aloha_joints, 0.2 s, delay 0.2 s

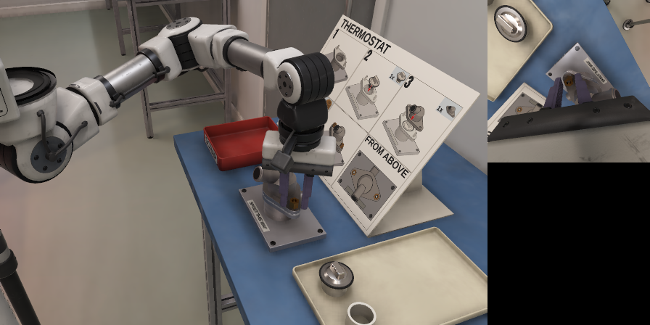R joints -23 100 77 113 76 98 40, 601 -249 83, 0 -1 -100, -74 67 0, 24. Torso joints 557. Camera 231 -688 568, 42 69 -58, 86 -52 0
[-0.407, 1.741, 1.341, 1.972, 1.323, 1.706, 0.700, 0.22, 0.557]

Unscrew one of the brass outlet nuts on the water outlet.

[-0.408, 1.742, 1.340, 1.973, 1.323, 1.706, 0.705, 0.17, 0.557]
